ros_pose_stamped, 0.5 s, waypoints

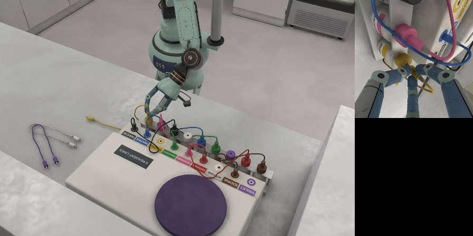R 574 248 133, 67 -33 -66, 58 -33 75, 10, tips 0 -13 147, 13 4 147, -12 4 147. Base. Camera 1342 798 1027, -62 -35 -70, -50 87 1
pose: {position: {x: 0.5740, y: 0.2476, z: 0.1331}, orientation: {x: 0.783, y: 0.467, z: 0.226, w: 0.343}}
gripper: {position: 0.0096}
thumb: {thumb_x: 0.0000, thumb_y: -0.0126, thumb_z: 0.1472}
index: {index_x: 0.0125, index_y: 0.0044, index_z: 0.1465}
middle: {middle_x: -0.0118, middle_y: 0.0039, middle_z: 0.1470}
base: {forward: 0.0000, left: 0.0000, turn_left: 0.000}

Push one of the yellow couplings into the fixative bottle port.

pose: {position: {x: 0.5739, y: 0.2477, z: 0.1299}, orientation: {x: 0.783, y: 0.467, z: 0.226, w: 0.343}}
gripper: {position: 0.0000}
thumb: {thumb_x: 0.0000, thumb_y: -0.0111, thumb_z: 0.1467}
index: {index_x: 0.0023, index_y: 0.0027, index_z: 0.1422}
middle: {middle_x: -0.0004, middle_y: 0.0029, middle_z: 0.1419}
base: {forward: 0.0000, left: 0.0001, turn_left: 0.000}
